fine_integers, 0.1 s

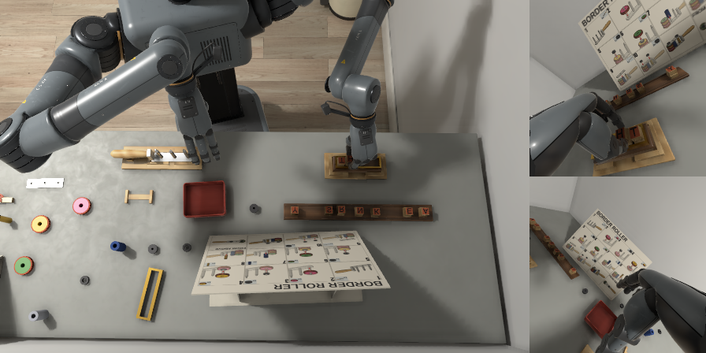R 345 -25 275, 0 0 -100, 100 0 0, 96, tips 17 -13 122, 29 106 123, 6 107 125, -18 107 121. L 440 343 75, 2 -2 -100, -100 0 -2, 7, tips 17 -30 123, 25 -60 125, 6 -45 63, -14 -43 57. Base. Camera 696 31 1107, -25 6 -97, 25 97 -1
34459,-2479,27475,22213,22214,-5,9600,1682,-1269,12194,2906,10595,12350,560,10699,12461,-1797,10678,12108,44006,34324,7482,22188,-22207,418,651,1695,-2959,12321,2465,-5976,12460,560,-4545,6305,-1359,-4323,5662,0,0,0

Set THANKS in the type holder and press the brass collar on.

34475,-2465,27486,22217,22207,-5,9600,1682,-1267,12194,2905,10594,12350,560,10697,12462,-1797,10676,12109,44113,34308,7067,22184,-22213,419,0,1946,-4175,12000,2366,-4776,12045,560,-4547,6296,-1351,-4333,5665,8,0,0
